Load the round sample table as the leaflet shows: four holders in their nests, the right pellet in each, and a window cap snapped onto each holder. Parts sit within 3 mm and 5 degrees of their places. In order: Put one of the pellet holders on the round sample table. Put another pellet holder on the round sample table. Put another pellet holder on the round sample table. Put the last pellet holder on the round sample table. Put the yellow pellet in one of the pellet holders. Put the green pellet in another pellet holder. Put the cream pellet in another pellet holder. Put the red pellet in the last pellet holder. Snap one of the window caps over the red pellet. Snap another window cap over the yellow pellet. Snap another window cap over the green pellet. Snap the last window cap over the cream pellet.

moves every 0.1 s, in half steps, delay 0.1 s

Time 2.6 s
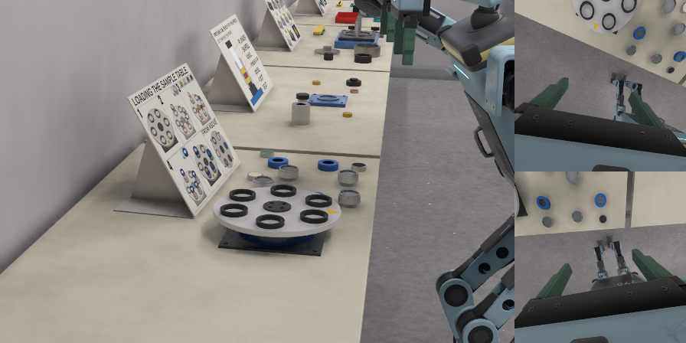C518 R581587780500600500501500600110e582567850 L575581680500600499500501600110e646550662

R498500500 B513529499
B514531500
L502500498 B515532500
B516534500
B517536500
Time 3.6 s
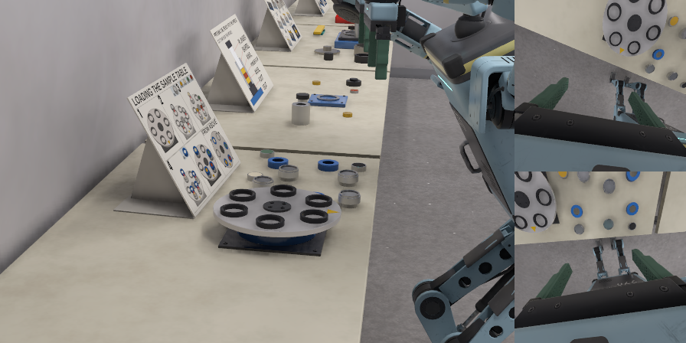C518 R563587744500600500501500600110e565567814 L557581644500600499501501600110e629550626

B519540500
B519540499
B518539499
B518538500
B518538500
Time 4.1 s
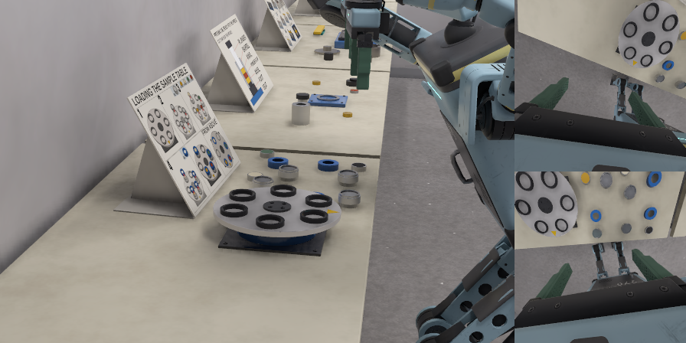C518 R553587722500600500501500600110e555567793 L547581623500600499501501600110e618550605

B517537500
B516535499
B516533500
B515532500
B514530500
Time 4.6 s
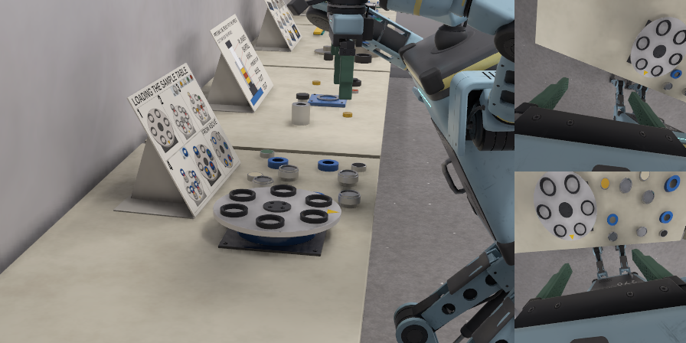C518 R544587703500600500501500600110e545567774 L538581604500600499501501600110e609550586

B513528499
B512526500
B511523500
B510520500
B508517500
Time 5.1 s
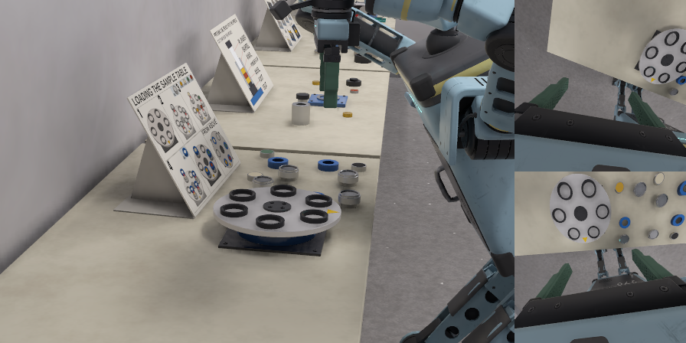C518 R537587689500600501501499600110e538567759 L531581590500600499501501600110e602550571

B507515500
B506512500
B504509500
B502506500
hold
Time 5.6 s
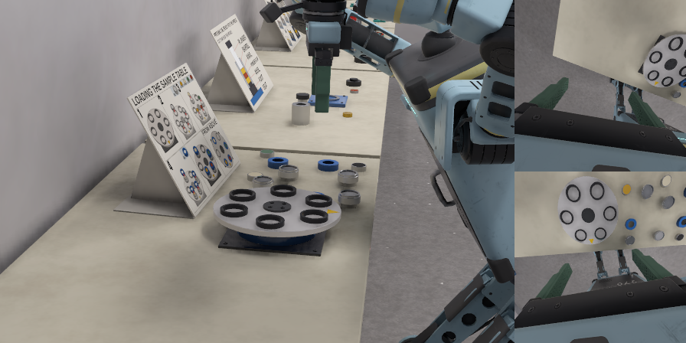C518 R534587683500600501501499600110e535567752 L527582583500600499501501600110e598550563

hold
hold
hold
hold
hold
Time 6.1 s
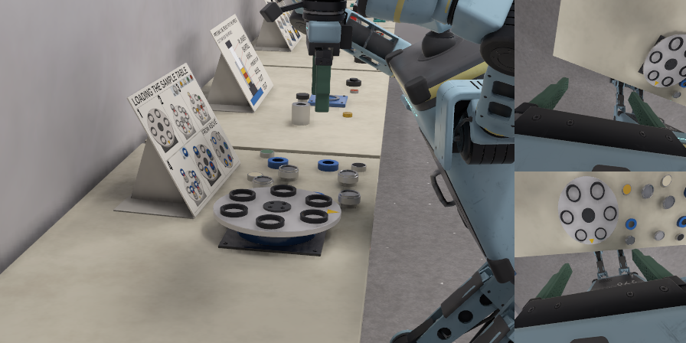C518 R534587683500600500501500600110e535567751 L527581583500600499501501600110e598550563

hold
hold
R506512516500500498460e502498524
R511528534500500498460e505496552
R519544556500500496469e513490576
R525558568500500492500e518494594
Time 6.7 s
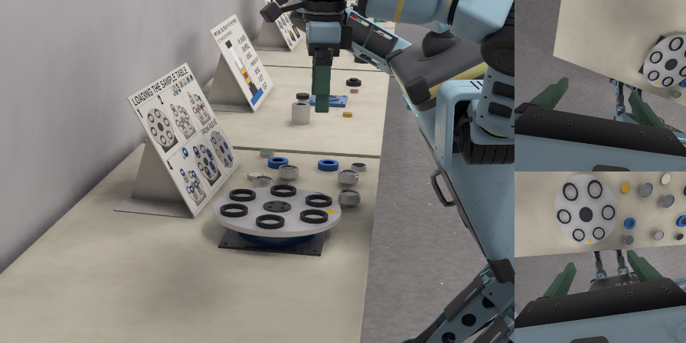C518 R535590686500600500501500600086e535567756 L527581583500600499501501600110e598550563

R525566572498500490500e514512592
R525570572500500490500
R525572570500500488500
R523574568500500488500
R523574570500500488500
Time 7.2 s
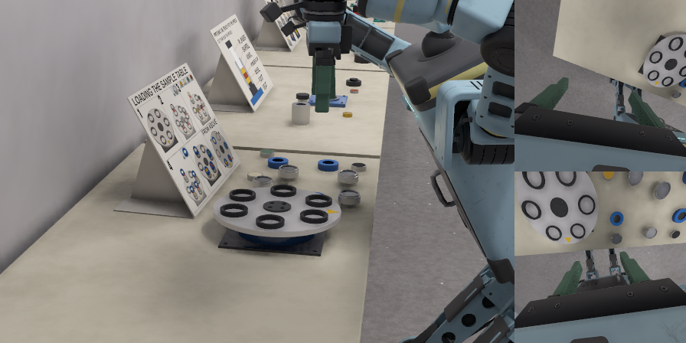C518 R542608705509600500501500600070e538572780 L528581583500600499501501600110e598550563

R525574570500500488500
R527572570500500488500
R525572570500500488500
R525570570500500488500e543548573
R525570572500500488500
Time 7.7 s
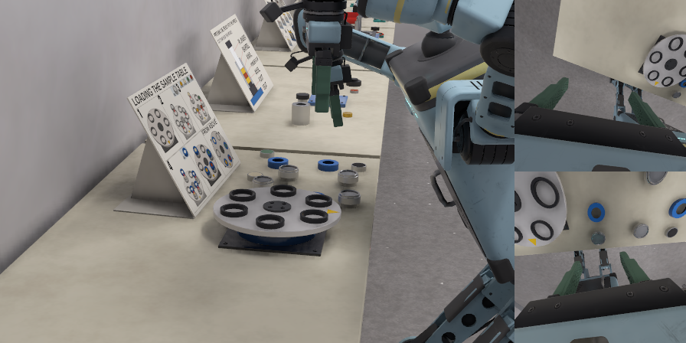C518 R549628724520598499501500600070e544589800 L528581583500600499501501600110e598550563

R525570572500500488500
R527572572500500488500
R525572570502500490500
R523572570502500492500
R523570568500500494500
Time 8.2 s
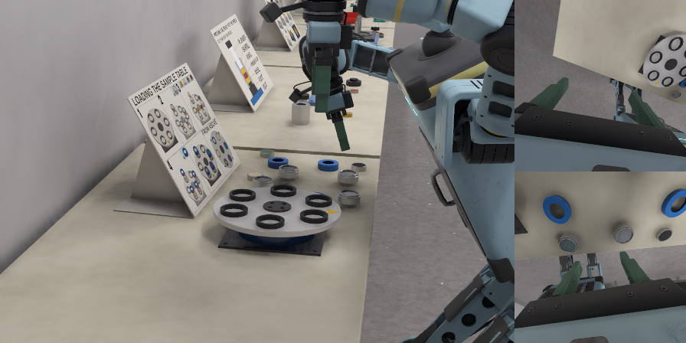C518 R556647743530595499501500600070e560602818 L527581583500600499501501600110e598550563

R523566562500500494500
R517552548
R509536534
R504518518
R502506504
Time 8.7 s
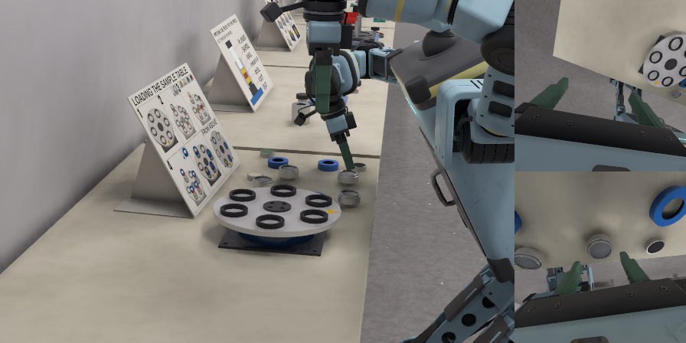C518 R561662758534594499501500600070e577609827 L528581583500600499501501600110e598550563

hold
hold
R498514498
R498528496
R500534496
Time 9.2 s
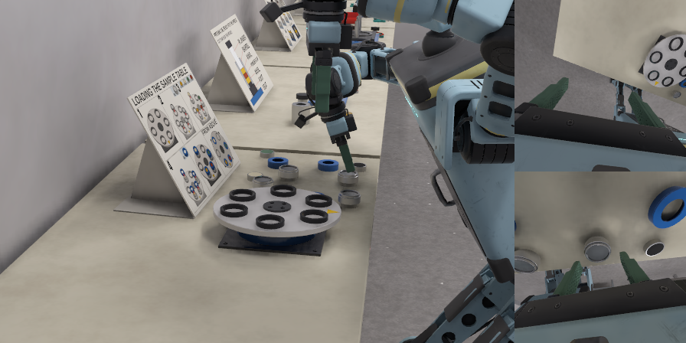C518 R561664758534594500501500600070e577609828 L528581583500600499501501600110e598550563

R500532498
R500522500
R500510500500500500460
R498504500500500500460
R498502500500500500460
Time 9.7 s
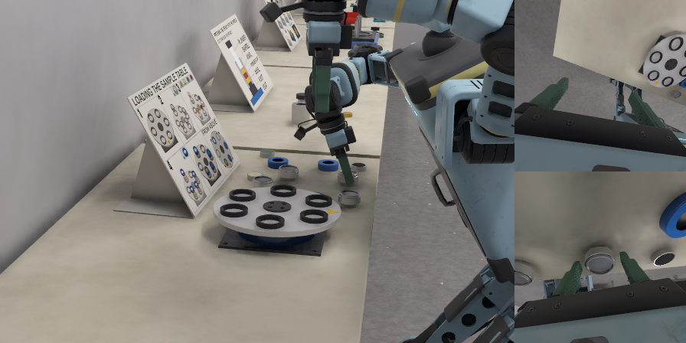C518 R561671758534594500501500600066e576612827 L528581583500600499501501600110e598550563

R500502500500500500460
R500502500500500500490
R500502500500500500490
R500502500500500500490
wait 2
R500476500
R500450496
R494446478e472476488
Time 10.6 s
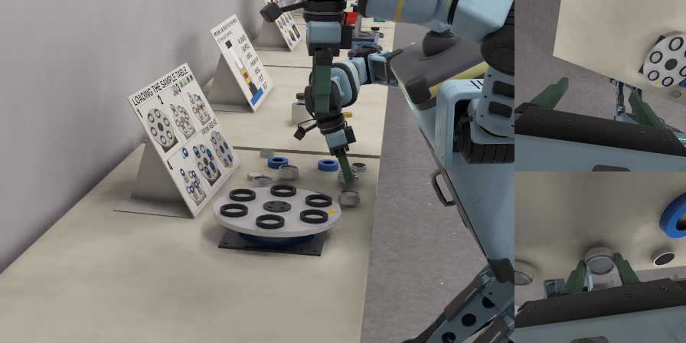C518 R561669758534594500501500600051e576611827 L527581583500600499501501600110e598550563

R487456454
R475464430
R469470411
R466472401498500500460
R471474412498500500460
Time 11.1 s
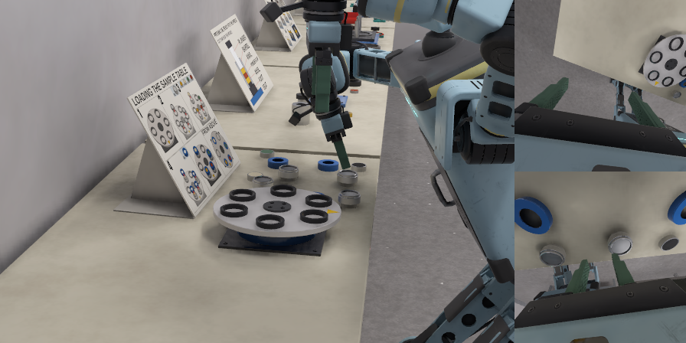C518 R556658744534594500501500600041e559608818 L527581583500600499501501600110e598550563

R485486452
R496496488
hold
R502500504500500500540
R506500518500500500540
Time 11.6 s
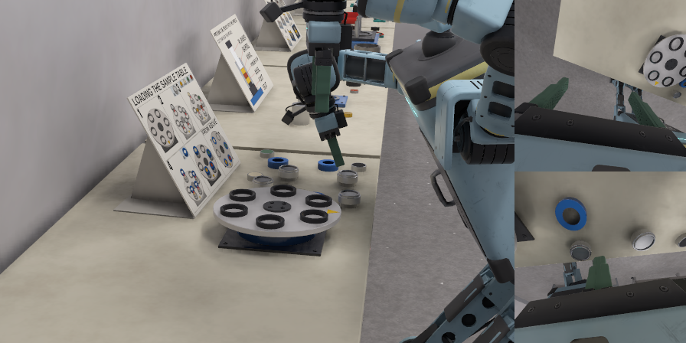C518 R552654732534594499501500600000e549607808 L528581583500600499501501600110e598550563

R511502538500500500540
R519512562500500500540
R523524578500500500539
R525530582
R525528578
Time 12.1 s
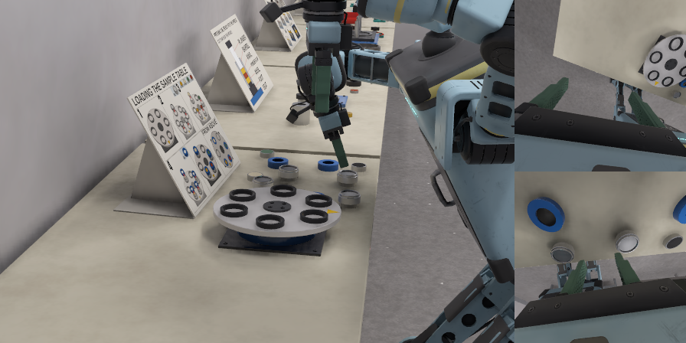C518 R556657744534594499501500600059e560608818 L528581583500600499501501600110e598550563

R521526560
R513522538
R506514516
hold
R500500500
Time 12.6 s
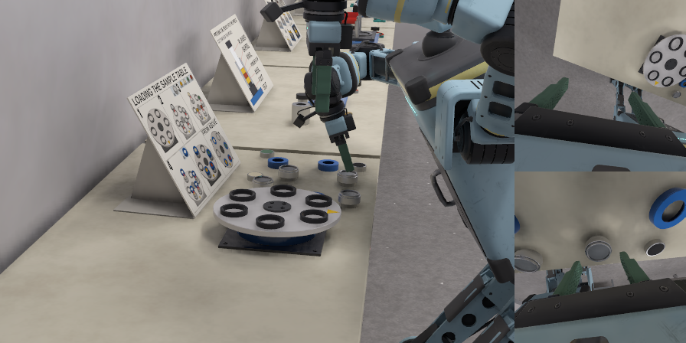C518 R560663758534594499501501600069e576610827 L528581583500600499501501600110e598550563

hold
R500502500
R500514500
R500526500
R498532500
R498532500
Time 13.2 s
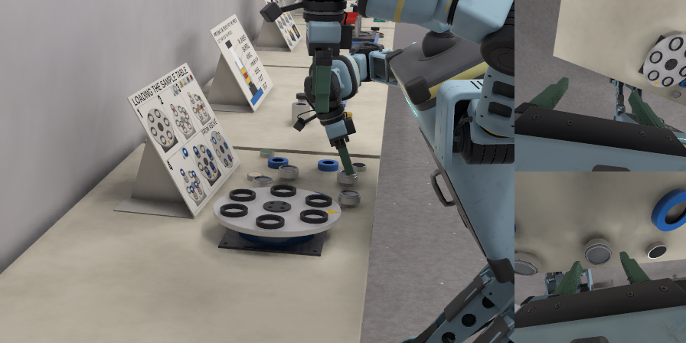C518 R560666758534594499501500600069e576611827 L528581583500600499501501600110e598550563

R500522500
R500510498500500500460
R500504500500500500460
R500504500500500502460
R500502500500500502460
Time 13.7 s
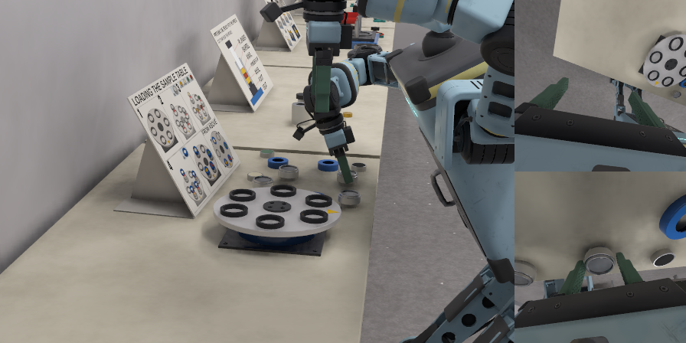C518 R560671758535594499501500600052e576613827 L528581583500600499501501600110e598550563

R500502500500500500490
R500502500500502500490
R500502500500502500490
hold
hold
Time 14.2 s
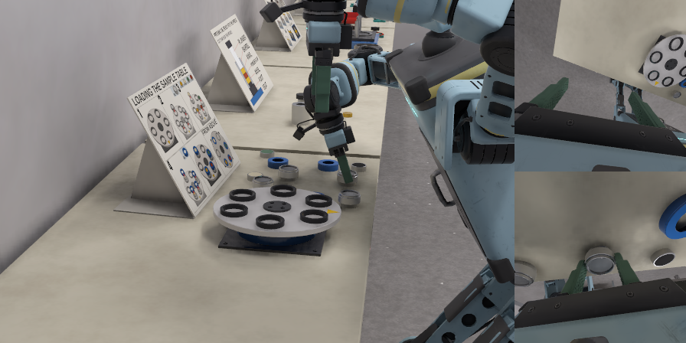C518 R560671758534594499502500600051e576613827 L528581583500600499501501600110e598550563

hold
R500476500e498486498
R500452496e496476500
R494446478
R487456454
R477464428
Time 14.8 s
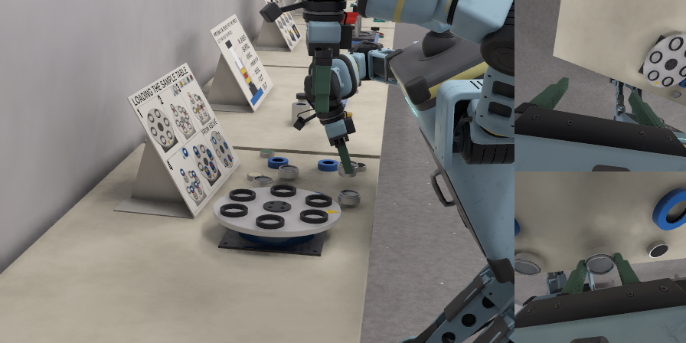C518 R560663756534594499502500600051e574609826 L528581583500600499501501600110e598550563

R473468410
R474466400
R474466400e407484418
R472468400e415480411
R470472401e426484407
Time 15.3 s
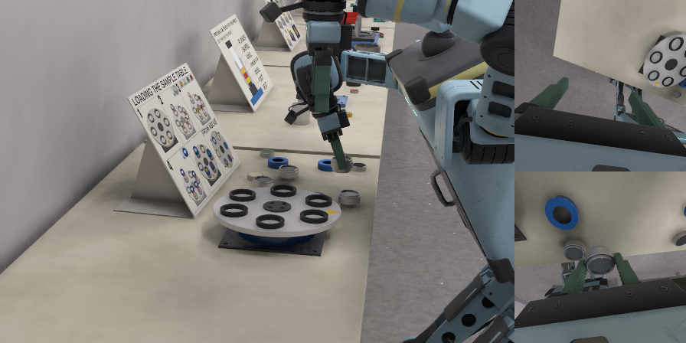C518 R553654733534594500502500600051e549607809 L527581583500600499501501600110e598550563

R470474399e436484407
R468476399
R468482399
R468490399
R466496401
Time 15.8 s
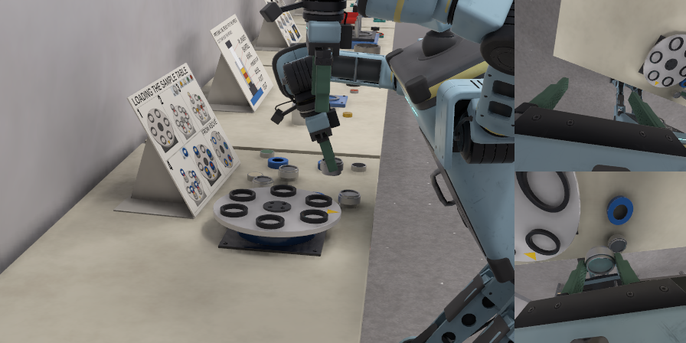C518 R545647705534594500502500600051e532603782 L528581583500600499501501600110e598549563

R468504407
R475514430
R483520454
R490514480
hold
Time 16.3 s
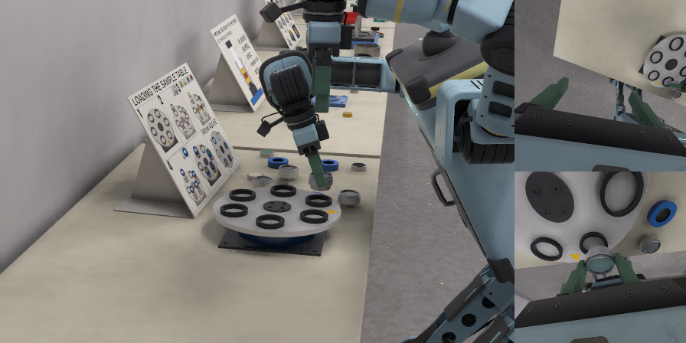C518 R538649684534594500502500600051e526604761 L527581583500600499501501600110e598550563

hold
R500500500
R500502500
R500512498
R498520498e500504500
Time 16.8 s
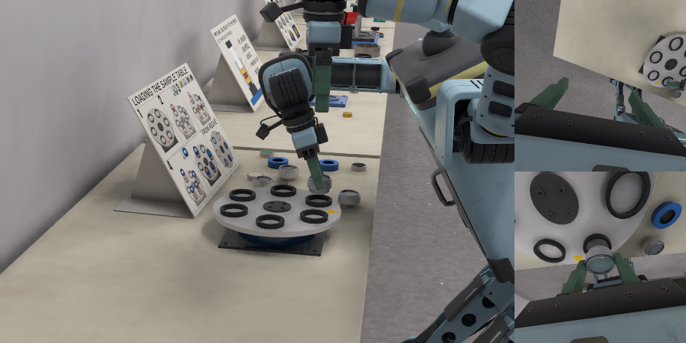C518 R537650683534594499502500600051e526604761 L528581583500600499501501600110e598550563

R498522498
R500520500
R502518500
R500516502
hold
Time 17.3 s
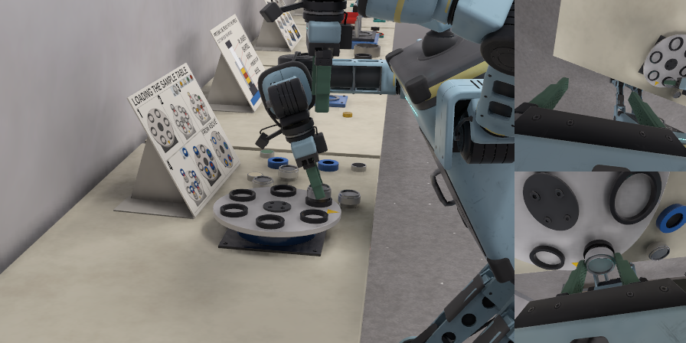C518 R537655683534594499502500600051e526606760 L528581583500600499501501600110e598550563

R500502502
R500502502
hold
R500502502500498500514
hold
R500500502
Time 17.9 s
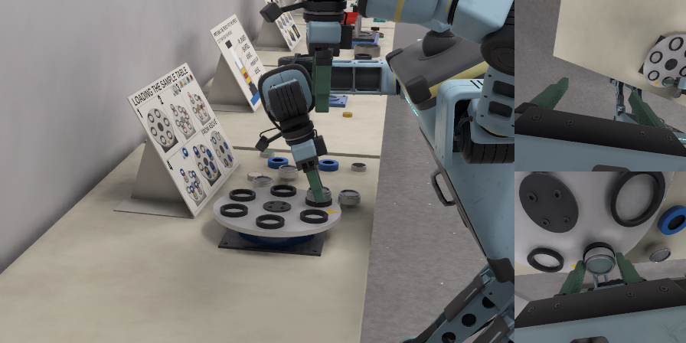C518 R537657683534594499501500600063e526607761 L528581583500600499501501600110e598550563

R500496500
R500492500
R500468500
R500442502
R508434512
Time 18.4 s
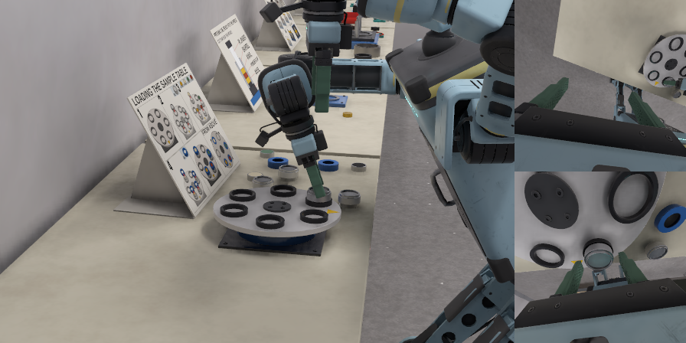C518 R537652683534594499501500600065e526606761 L527581583500600499501501600110e598550563

R516442526500500500504
R525462548
R535482567e515488568
R541508579e519504576
R545530583e525516582
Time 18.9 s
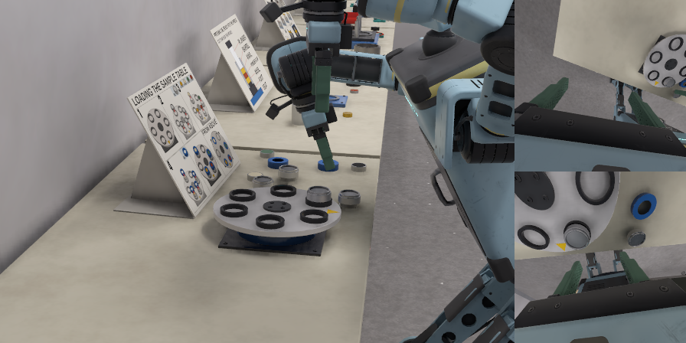C518 R544641695533594499501501600069e528600770 L527581583500600499501501600110e598549563

R545550581
R541558575
R539566567
R535564559
R525556544502500500500
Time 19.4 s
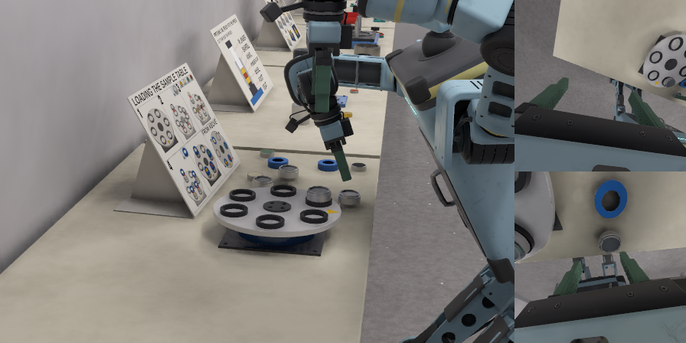C518 R555656715534594499501501600069e536607791 L528581583500600499501501600110e598550563

R516540528
R508520512
R502506504
hold
hold
R500514498
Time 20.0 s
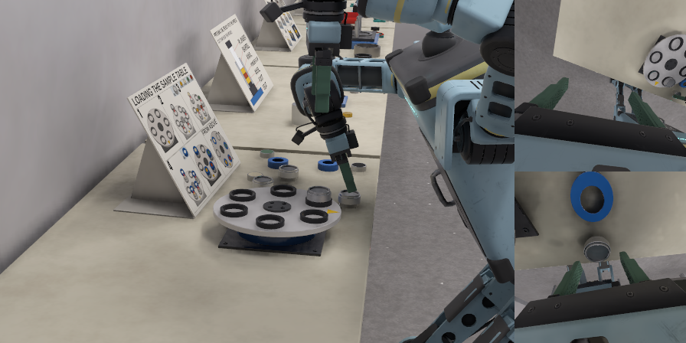C518 R558663720534594500501500600069e541612798 L528581583500600499501501600110e598550563

R500528496
R498534498
R498532498
R500522500
R500510500500500500460
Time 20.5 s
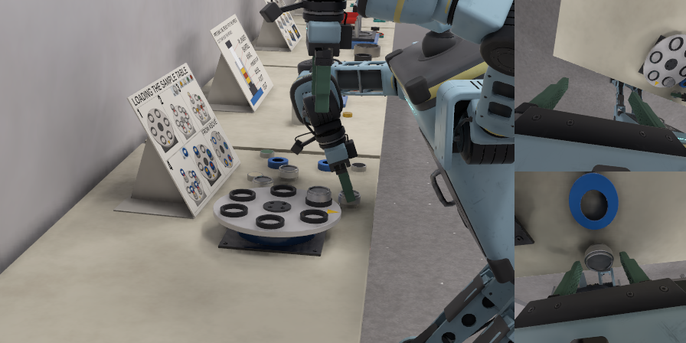C518 R558670720534594500501500600069e541616797 L527581583500600499501501600110e598550563

R500504500500500500460
R500504500500500500460
R500502500500500500460
R500502500500500500490
R500502500500500500490
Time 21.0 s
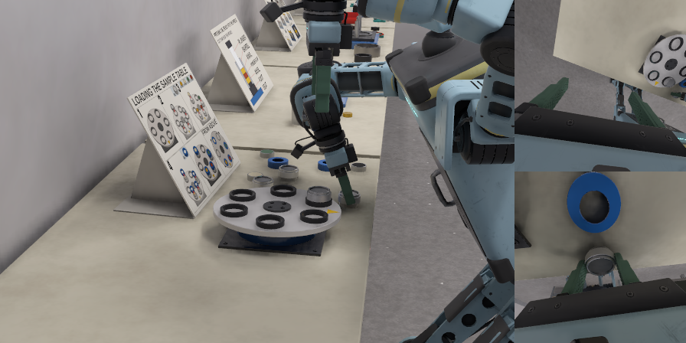C518 R558671720534594500501500600051e541617797 L528581583500600499501501600110e598550563

R500502500500500500490
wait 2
R500476500
R498448496e492466496
R492436482500502500500e484458484
R489438464
R481440444500502500500
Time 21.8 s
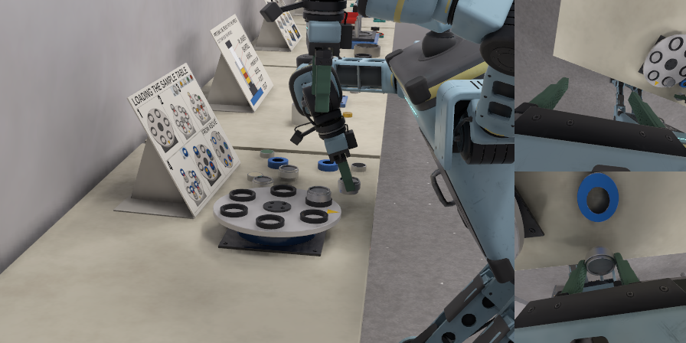C518 R557661717534594499502500600051e539612796 L528581583500600499501501600110e598550563

R475442428
R473440420500504500500
R475440418
R473448416498504500500
R471456414498504500500
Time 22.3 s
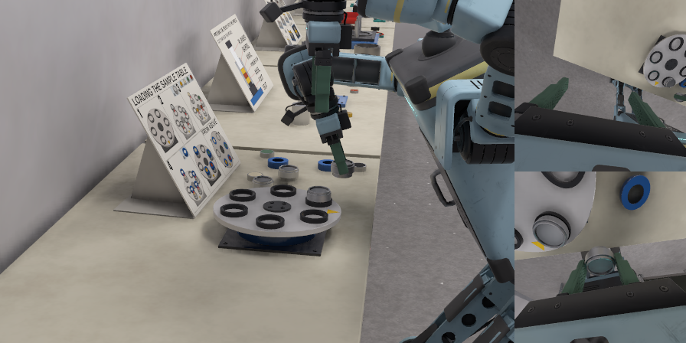C518 R550645697534594499504499600051e530603777 L527581583500600499501501600110e598550563

R465470409498504500500e483476412
R464484407500504500500e489478414
R460502407500504500500
R457516409498504502500
R459538421498504500500
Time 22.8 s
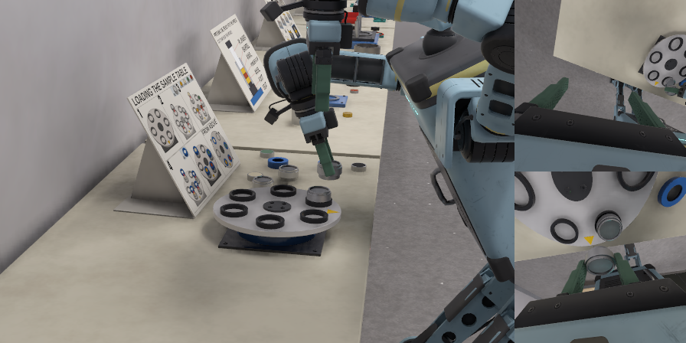C518 R541640673534594498508499600051e526597753 L528581583500600499501501600110e598549563

R463546433
R473548454500502502500
R484542474
R494524490
hold
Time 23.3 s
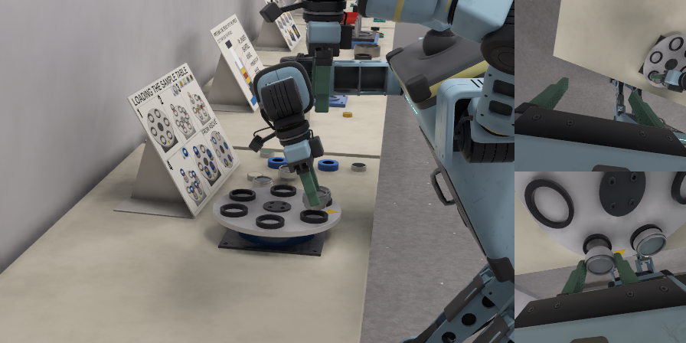C518 R534651659534594497510500600051e527603738 L527581583500600499501501600110e598549563

hold
hold
R498508500
R498516500
R498518500
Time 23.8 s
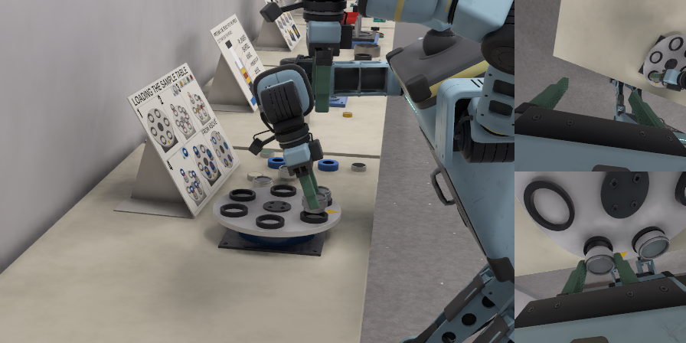C518 R533653659534594497510500600051e527604738 L528581583500600499501501600110e598549563

R498516500
R500516500
R500516500
hold
hold
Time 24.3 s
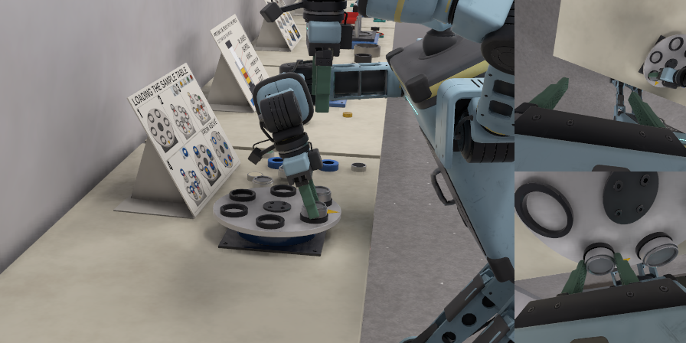C518 R533657659534594497510500600051e527607737 L528581583500600499501501600110e598549563

R500502502500500500515
hold
R500498500
R500492498
R500466498
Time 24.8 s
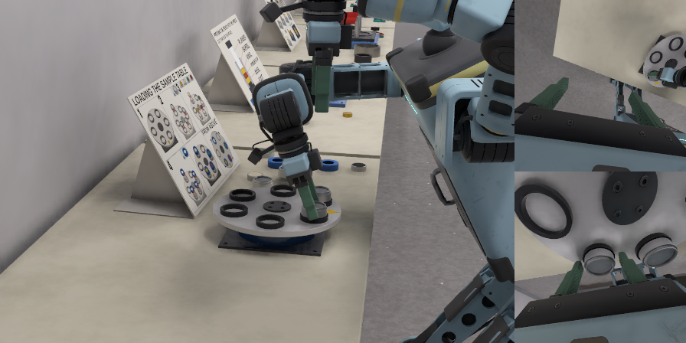C518 R533657659534594497510500600066e527607738 L527581583500600499501501600110e598549563

R500440502e500462506
R498432516500500502500
R497438536500500504504
R495452564500500506500
R491470588500500506500
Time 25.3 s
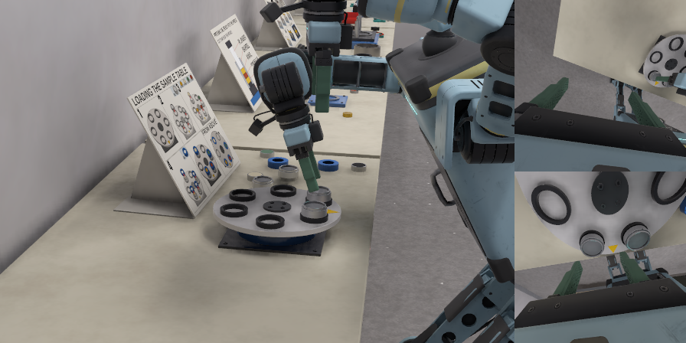C518 R533642664532595497510500600070e526599741 L528581583500600499501501600110e598549563

R488488600502500508500
R488500604502500510500e508490602
R488510606502500510500
R488516606502500510500
R488520606502500510500
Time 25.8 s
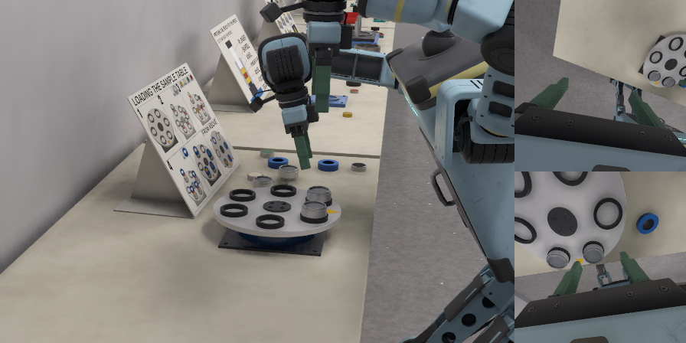C518 R530641692523597497510501599070e528596767 L528581583500600499501501600110e598550563

R488522604502500510500
R488524604504500510500
R488526604504500512500e546510593
R488526604502500512500e555508591
R490526604502500510500e561510587
